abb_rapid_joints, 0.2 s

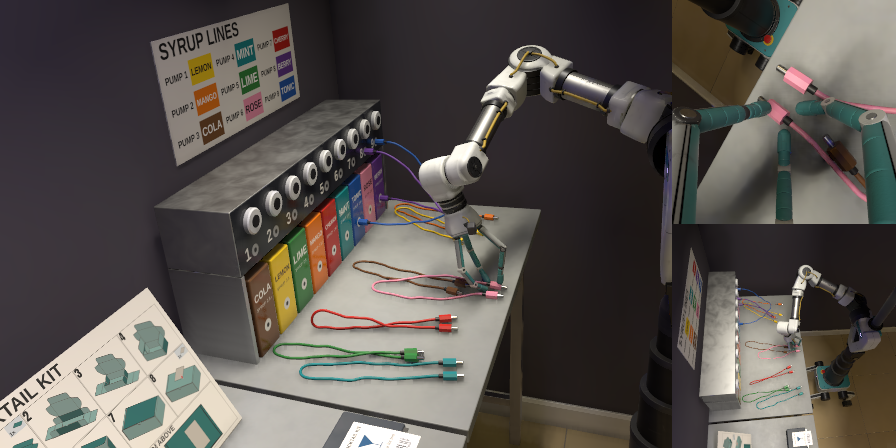R joints 111 30 -121 115 120 -72 68, 410 -91 898, -38 -1 -93, 92 3 -38, 30, tips 0 -22 199, 18 11 200, -18 10 200. Torso joints 355. Base. Camera 143 1255 1681, 40 -82 -41, -91 -39 -10
MoveAbsJ [110.8,30.1,-120.6,114.7,119.6,-71.7,68.1], vmax, fine, tool0;
g_MoveTo 29.5;
Set_thumb [0.0,-22.1,199.1];
Set_index [18.0,10.6,199.7];
Set_middle [-17.6,10.5,199.6];
Set_torso [355.3];
Set_base [0.0,0.0,0.0];

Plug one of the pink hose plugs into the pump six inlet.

MoveAbsJ [110.5,30.3,-120.9,115.7,119.3,-71.3,68.8], vmax, fine, tool0;
g_MoveTo 27.1;
Set_thumb [0.0,-23.1,200.1];
Set_index [15.0,8.6,199.7];
Set_middle [-15.6,8.5,199.6];
Set_base [-0.2,0.1,0.0];
